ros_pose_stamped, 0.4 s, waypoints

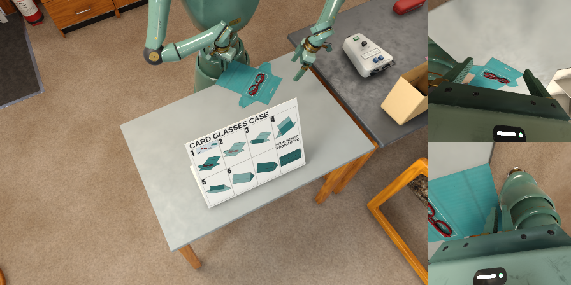R 248 -112 32, 0 1 -100, -83 -56 -1, 10. L 453 136 85, -9 -35 -93, 86 -50 10, 110. Base. Camera 1178 -553 1201, -45 17 -88, 45 89 -6
right_pose: {position: {x: 0.2475, y: -0.1120, z: 0.0319}, orientation: {x: -0.884, y: 0.467, z: 0.001, w: 0.004}}
right_gripper: {position: 0.0103}
left_pose: {position: {x: 0.4530, y: 0.1356, z: 0.0845}, orientation: {x: 0.856, y: 0.483, z: -0.129, w: 0.132}}
left_gripper: {position: 0.1100}
base: {forward: 0.0000, left: 0.0000, turn_left: 0.000}

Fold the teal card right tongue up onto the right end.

right_pose: {position: {x: 0.2670, y: -0.0895, z: 0.0414}, orientation: {x: -0.855, y: 0.511, z: 0.064, w: 0.060}}
right_gripper: {position: 0.0020}
left_pose: {position: {x: 0.4133, y: 0.1253, z: 0.0811}, orientation: {x: 0.809, y: 0.552, z: -0.079, w: 0.184}}
